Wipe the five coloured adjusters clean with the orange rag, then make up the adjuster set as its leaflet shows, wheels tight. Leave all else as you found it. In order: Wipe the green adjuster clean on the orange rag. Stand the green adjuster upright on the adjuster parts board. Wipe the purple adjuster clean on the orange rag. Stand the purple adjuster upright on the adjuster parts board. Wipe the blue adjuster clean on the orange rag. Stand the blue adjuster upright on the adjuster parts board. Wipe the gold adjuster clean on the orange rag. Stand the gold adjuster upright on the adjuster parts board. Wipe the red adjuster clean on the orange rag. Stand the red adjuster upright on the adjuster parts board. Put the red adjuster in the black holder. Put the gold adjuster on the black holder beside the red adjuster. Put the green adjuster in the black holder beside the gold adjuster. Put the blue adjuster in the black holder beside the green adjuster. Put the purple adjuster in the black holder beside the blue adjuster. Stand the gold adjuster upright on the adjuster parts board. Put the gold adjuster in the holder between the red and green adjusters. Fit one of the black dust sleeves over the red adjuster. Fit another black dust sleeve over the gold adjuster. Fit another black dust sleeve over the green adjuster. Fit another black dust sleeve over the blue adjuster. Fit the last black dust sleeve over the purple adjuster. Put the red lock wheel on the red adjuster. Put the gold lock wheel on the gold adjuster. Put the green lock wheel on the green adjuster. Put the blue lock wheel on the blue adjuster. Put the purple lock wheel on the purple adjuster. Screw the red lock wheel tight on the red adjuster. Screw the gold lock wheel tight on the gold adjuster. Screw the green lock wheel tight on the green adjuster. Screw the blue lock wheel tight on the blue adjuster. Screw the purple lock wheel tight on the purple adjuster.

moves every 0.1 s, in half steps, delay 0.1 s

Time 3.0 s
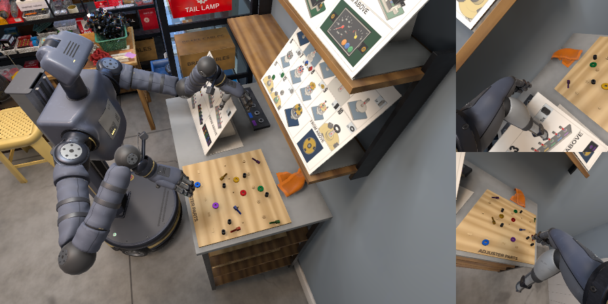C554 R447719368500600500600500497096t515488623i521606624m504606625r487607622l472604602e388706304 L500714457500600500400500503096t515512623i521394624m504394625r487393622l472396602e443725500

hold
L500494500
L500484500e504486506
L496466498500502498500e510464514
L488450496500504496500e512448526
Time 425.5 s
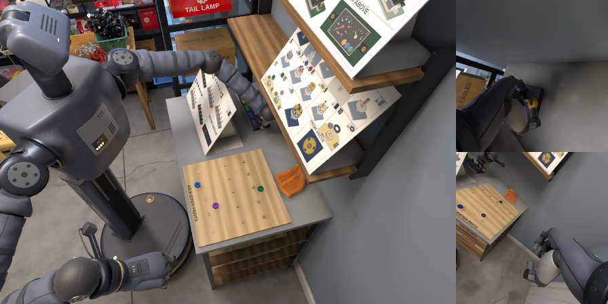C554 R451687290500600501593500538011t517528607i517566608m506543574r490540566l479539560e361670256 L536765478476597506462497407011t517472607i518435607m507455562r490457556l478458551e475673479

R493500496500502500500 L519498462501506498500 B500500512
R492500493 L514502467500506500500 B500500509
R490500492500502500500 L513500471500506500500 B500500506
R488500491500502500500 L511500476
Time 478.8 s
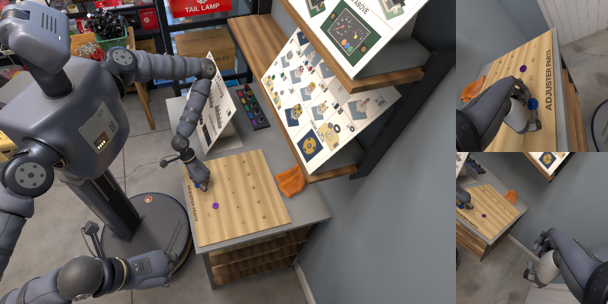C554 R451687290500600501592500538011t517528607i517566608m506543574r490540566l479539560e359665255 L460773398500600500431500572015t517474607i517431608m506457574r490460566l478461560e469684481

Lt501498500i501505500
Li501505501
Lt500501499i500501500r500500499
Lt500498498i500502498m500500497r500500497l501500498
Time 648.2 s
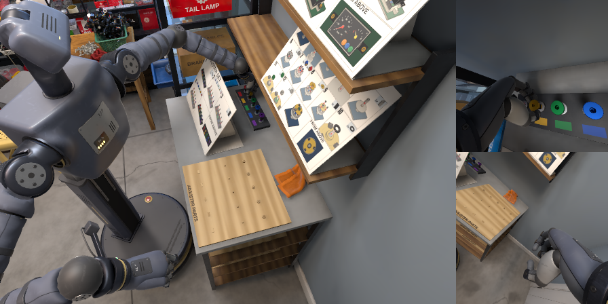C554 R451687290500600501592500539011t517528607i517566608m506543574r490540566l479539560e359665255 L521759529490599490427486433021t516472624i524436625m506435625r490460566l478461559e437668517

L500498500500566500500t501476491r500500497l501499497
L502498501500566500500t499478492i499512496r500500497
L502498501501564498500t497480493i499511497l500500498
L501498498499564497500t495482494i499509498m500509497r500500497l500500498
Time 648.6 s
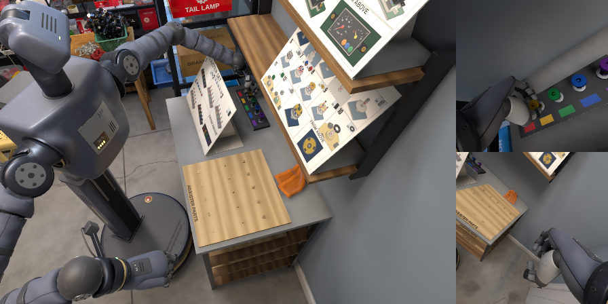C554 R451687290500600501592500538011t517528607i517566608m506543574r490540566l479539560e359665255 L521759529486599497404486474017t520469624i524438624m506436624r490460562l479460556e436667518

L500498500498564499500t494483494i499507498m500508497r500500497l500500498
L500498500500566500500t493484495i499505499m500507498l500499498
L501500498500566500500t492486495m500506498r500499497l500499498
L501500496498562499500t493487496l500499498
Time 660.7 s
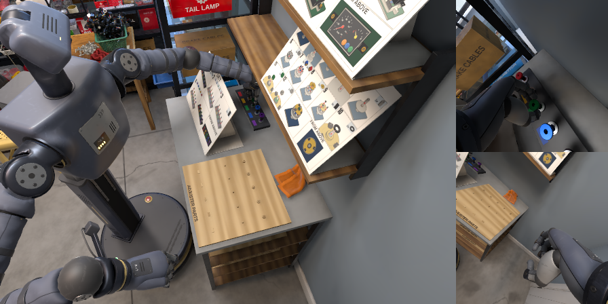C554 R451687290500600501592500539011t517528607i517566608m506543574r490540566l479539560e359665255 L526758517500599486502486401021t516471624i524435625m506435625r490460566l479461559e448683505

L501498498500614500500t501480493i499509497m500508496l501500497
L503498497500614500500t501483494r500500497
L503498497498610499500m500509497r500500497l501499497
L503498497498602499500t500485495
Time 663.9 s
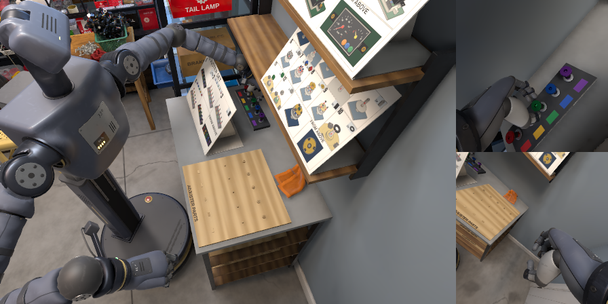C554 R451687290500600500592500538011t517528607i517566608m506543574r490540566l479539560e359666255 L526755516486599498402486485029t515475624i524431625m506431625r490460563l478460556e437668517

L499498502500420500500r500500502l500500502
L499500502500412500500r500500502
L499500502500402500500
L499500502500392500500l500500501
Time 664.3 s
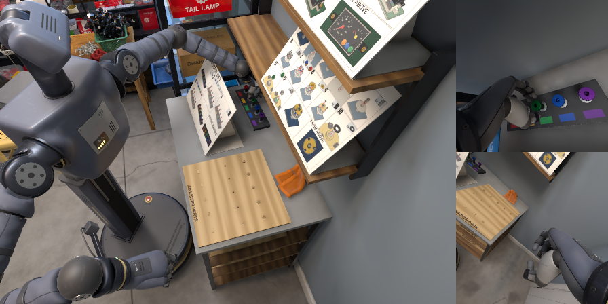C554 R451687290500600500592500538011t517528607i517566608m506543574r490540566l479539560e359665255 L526755516490599490430486430029t515475624i524431625m506431625r490460566l478460558e439671515

L499502504500386500500
L497508501500386500500l501500501
L496512499499386502500
L496514499499390502500
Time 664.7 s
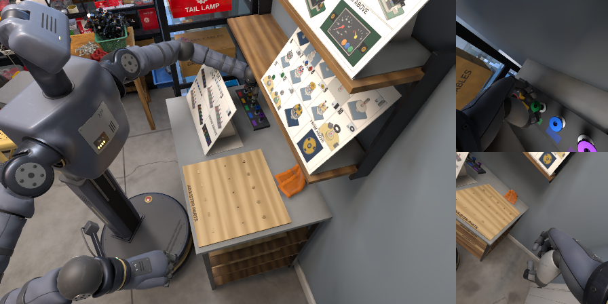C554 R451687290500600500592500538011t517528607i517566608m506543574r490540566l479539560e359665255 L526756517502599486504486401029t515476624i524431625m506431625r490460566l479460559e448682506

L495510496501424503500l500501501
L497504497501468503500
hold
hold
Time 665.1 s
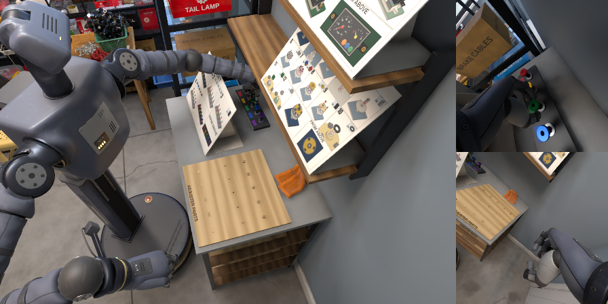C554 R451687290500600500592500538011t517528607i517566608m506543574r490540566l479539560e359665255 L526757517505599488537486408029t515476624i524431625m506431625r490460566l479461560e454686499

L498502499500504500500t500497500i499501500m500502500
L501502498500514500500t500495500i499504500m500505500
L502500501500552500500
L503498503498590499500i500503500
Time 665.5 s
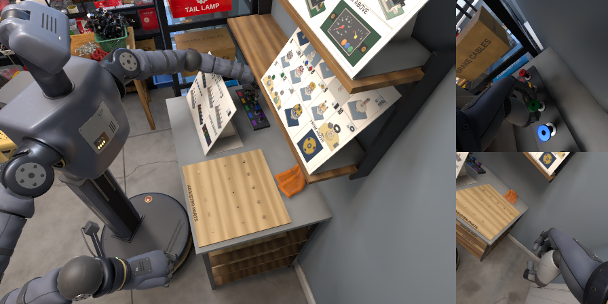C554 R451687290500600501592500538011t517528607i517566608m506543574r490540566l479539560e359665255 L526758516503599487521487403023t515472625i523434625m506434625r490460566l479461560e451685502

L502498501499610502500t501495499i500501500m500501499r500500499
L501498498500614500500t501486496i500504499m500505498r500500497l501499498
L503500497498614499500t502480493i499508497m499508496
L503500497498612499500t501483495r500500497l501500497
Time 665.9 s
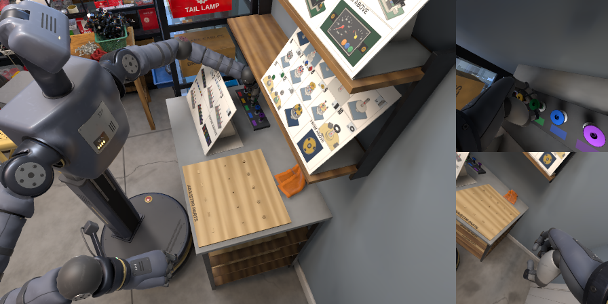C554 R451687290500600501592500539011t517528607i517566608m506543574r490540566l479539560e359665255 L526758516492599489444486418019t515469624i524434625m506435625r490460564l479461558e441677513

L503498497498602499500i499509498m500509497r500500497l501500497
L501498496499590497500r500500497
L501498498499582497500t501484495r500500497l500500498
L500498500500574500500t500485495r500500497l500500498
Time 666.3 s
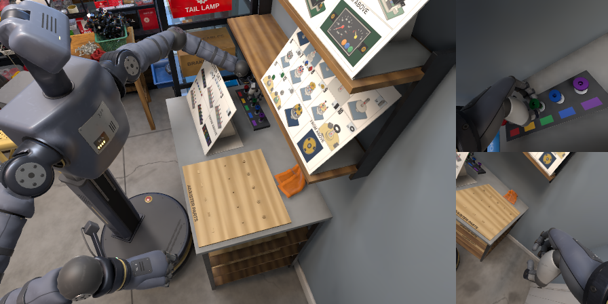C554 R451687290500600501592500539011t517528607i517566608m506543574r490540566l479539560e359665255 L526758516486599496405486472018t515469624i524435625m506436625r490460561l479461555e437671517

L501500498500568500500t500488496i498506498m500506498l500500498
L501500498500566500500t500490497i498505498m500505498r500499497l500499498
L499500497500568500500t500491498m500505499l500499498
L499500497500574500500i499505499
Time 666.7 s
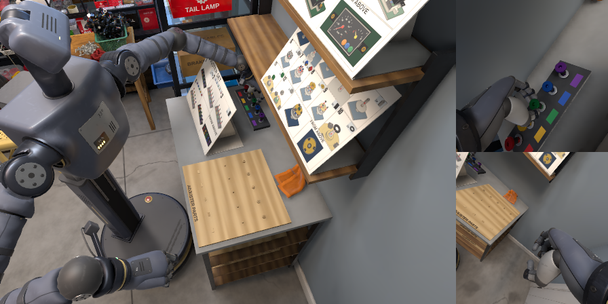C554 R451687290500600501592500538011t517528607i517566608m506543574r490540566l479539560e359665255 L526758516486599503403485521019t515469624i523435625m506435625r490459558l479460552e438674515

L499500497500580500500t501489497i499506499m500506498r500499499l500499499
L500500500500590500500l500499499
L498500499500598500500t500491497i500505498m500505498r500499499
L497500497500572500500t500492498i500504499m500504499r499499499l500499499
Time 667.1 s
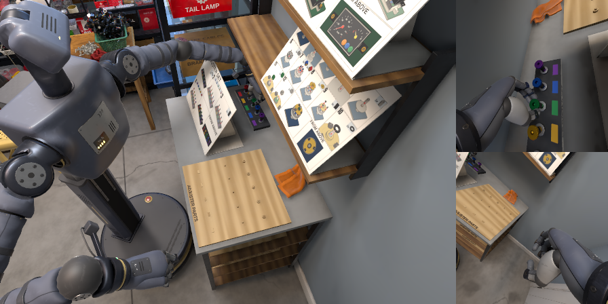C554 R451687290500600500592500538011t517528607i517566608m506543574r490540566l479539560e359665255 L526758516491599511435486574019t515470624i524435625m506436625r490459557l478459551e446682507

L499500497500532500500
Lt500491497r499499499
Li499504499
Lt500492498r500499500
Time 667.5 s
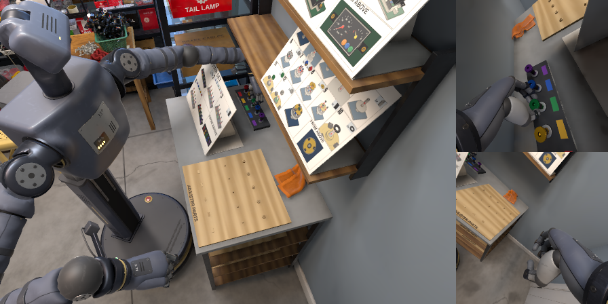C554 R451687290500600500592500539011t517528607i517566608m506543574r490540566l479539560e359665255 L525758516493599511446486583019t515470624i524435625m506435625r489458556l478458551e450683504

Lt500491498m500505498
L500498500500496500500t500495499i499503499m500503499
L500498500500492500500t500499500i500501500m500501500
L499498502500476500500t500501500i500499500m500499500
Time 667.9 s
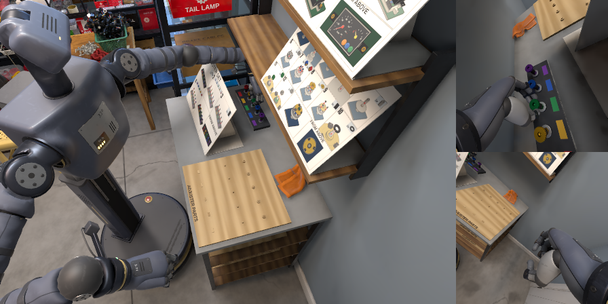C554 R451687290500600501592500539011t517528607i517566608m506543574r490540566l479539560e359665255 L526757516492599511444486581020t515471624i524435625m507435625r490457556l478458551e449683505

L500494504502442501500t500502500i500497500m500497500
L499490502500416500500t500502500i500496500m500496500
L500486500499412497500
L501488498499418497500t500502500i500499500m500498500r500502502l500501502
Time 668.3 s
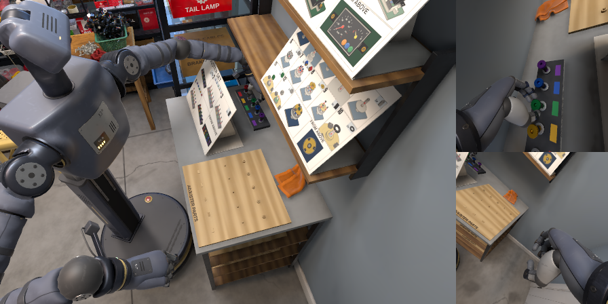C554 R451687290500600501592500539011t517528607i517566608m506543574r490540566l479539560e359666255 L525756516487599507411486543026t515473624i524431625m507431626r490457556l478458551e438677514

L503494499500426500500t500502500r500501504l500501503
L500500500498428499500t500502500r500503505l501502506
L502500501498430499500r500501506l501501503
L499500502500430500500r500500504l501502504
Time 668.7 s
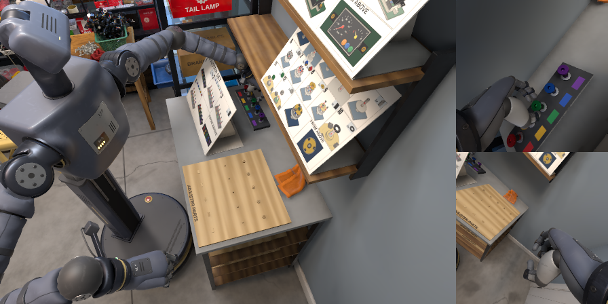C554 R451687290500600501592500538011t517528607i517566608m506543574r490540566l479539560e359665255 L526755516486599499401486492029t515475624i524431625m507431625r490460561l478460556e436670517

L499498502500422500500r500500504l501501503
L499500504500410500500r500500502
L501504503500402500500r500500502l500500502
L501508503500396500500
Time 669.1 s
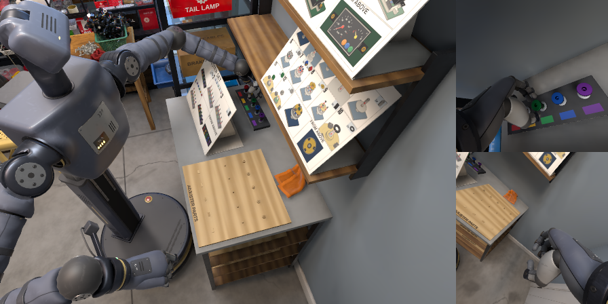C554 R451687290500600500592500538011t517528607i517566608m506543574r490540566l479539560e359665255 L526755516489599491425486436029t515475624i524431625m507431625r490460565l479461559e438673515

L499512502500392500500
L497512501500396500500
L496510499502430501500
hold
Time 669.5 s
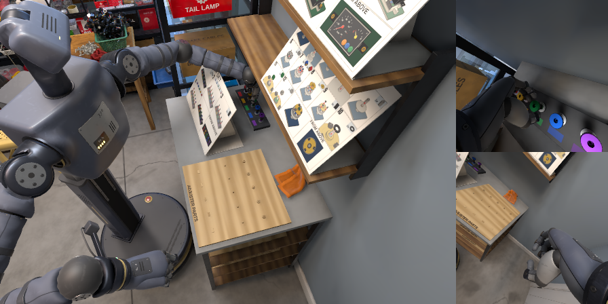C554 R451687290500600500592500538011t517528607i517566608m506543574r490540566l479539560e359665255 L526757516498599486482486403029t515475624i524431625m507431625r490460566l478461559e444684508

hold
hold
hold
hold
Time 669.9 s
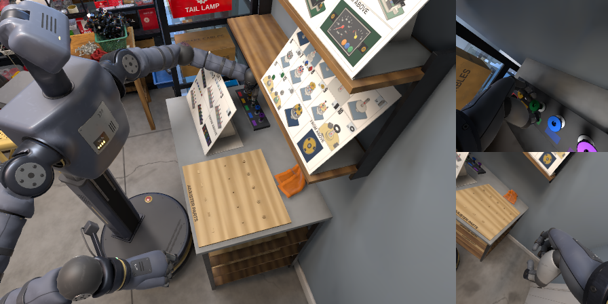C554 R451687290500600500592500539011t517528607i517566608m506543574r490540566l479539560e359665255 L526758516498599487484487402029t515475624i524431625m507431625r490460566l478461559e445684507

Le507482505
Le511472506
Le511470506
Le511474504
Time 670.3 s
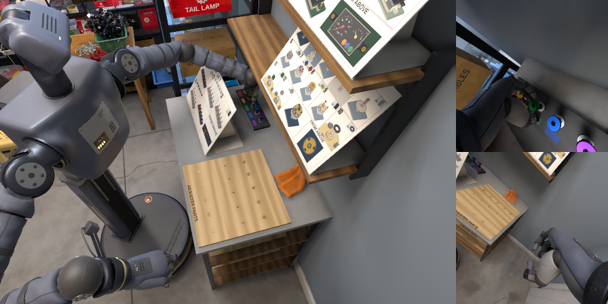C554 R451687290500600501592500538011t517528607i517566608m506543574r490540566l479539560e359665255 L526758516498599487484487402029t515475624i524431625m507431625r490460566l478461559e446680508

Le509476503
Le510478502
hold
hold
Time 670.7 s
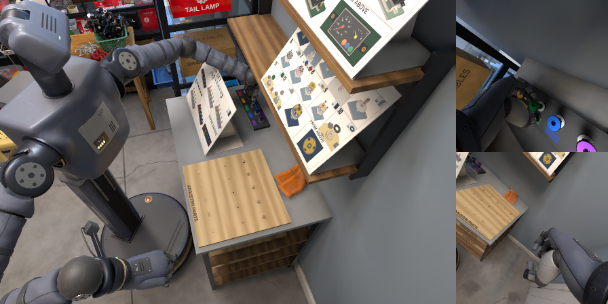C554 R451687290500600501592500538011t517528607i517566608m506543574r490540566l479539560e359665255 L526758516498599487484487402029t515475624i524431625m507431625r490460566l478461559e448675509

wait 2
L500498500500494500500
L500494500498468499500
L498490499498442499500e530510477
L498498499500430500500
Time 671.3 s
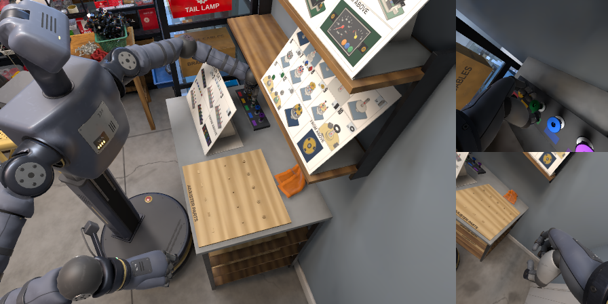C554 R451687290500600500592500539011t517528607i517566608m506543574r490540566l479539560e359665255 L526757516500599486499486401029t515475624i524431625m507431625r490460566l478461559e451677506

L498506499502432501500
L499508497499456502500
hold
L499500502500498500500
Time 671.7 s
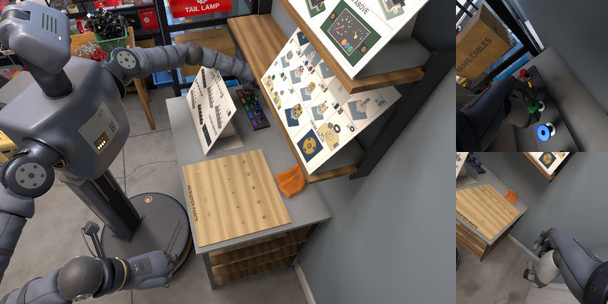C554 R451687290500600501592500538011t517528607i517566608m506543574r490540566l479539560e359666255 L526758516505599487537486408029t515475624i524431625m507431625r490460566l478461559e456680501

hold
Lt500496500i500503500m500505500
L500500500500504500500i500504500
L500500500500514500500t500496500i500504500
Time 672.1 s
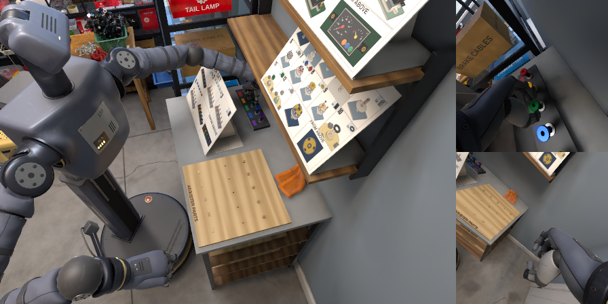C554 R451687290500600500592500539011t517528607i517566608m506543574r490540566l479539560e359666255 L525758516505599487537486408025t515473624i524432625m507433626r490460566l478461559e456680501

L500500500500550500500t501495499m500503499
L502500501500586500500t501487496i499505498m499506497r500500497l501499498
L502500501500602500500t502483495i499507498m499508497
L502500501500606500500r500500497l501500497
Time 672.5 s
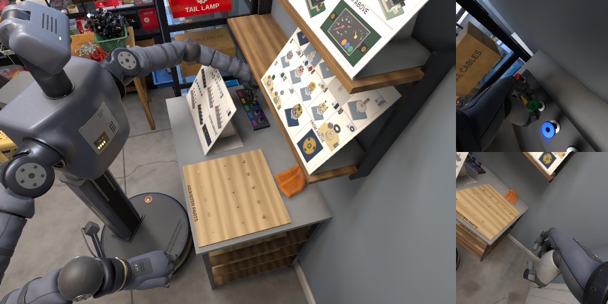C554 R451687290500600501592500539011t517528607i517566608m506543574r490540566l479539560e359666255 L526758516499599486495486401020t515470624i524435625m506436625r490459564l479460558e448676508

L503498499500606500500t501484495i499507498m500508497r500500497l501500498
L503498499500606500500t500484495i498508498l500500498
L503498499498600499500t500485496r500500497l500500498
L501498498499592497500t499487496i499507498l500500498
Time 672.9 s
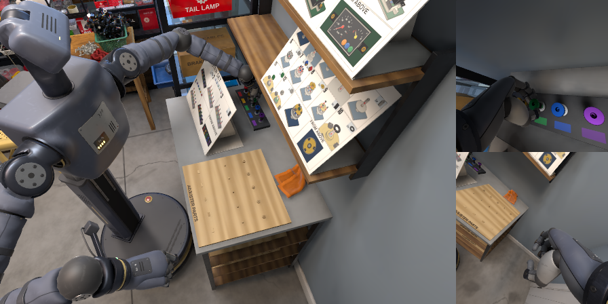C554 R451687290500600501592500539011t517528607i517566608m506543574r490540566l479539560e359666255 L526758516489599491427486433018t516469624i524435625m506436625r490460561l479460556e441669515

L501498498499582497500t499488496m500507497r500499497l500499498
L501500498498572499500t499489497i499506499m500506498l500499498
L503500499500566500500t499490497i499505499r500499498l500499498
L503498499501562498500t499491497i499504499m501505498r500499498l500499498
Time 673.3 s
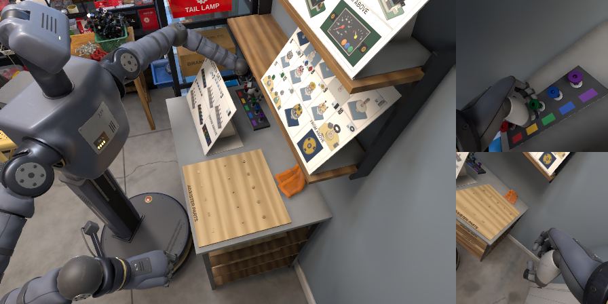C554 R451687290500600501592500539011t517528607i517566608m506543574r490540566l479539560e359666255 L526758516486599498402486484019t515469624i524435625m505436625r490459558l478459553e439667516

L501498498500564500500e507506494
L499500497500566500500t500492498m500504498r500499499
L501498498500572500500m500505498r499499499
L498498499500582500500t500490498
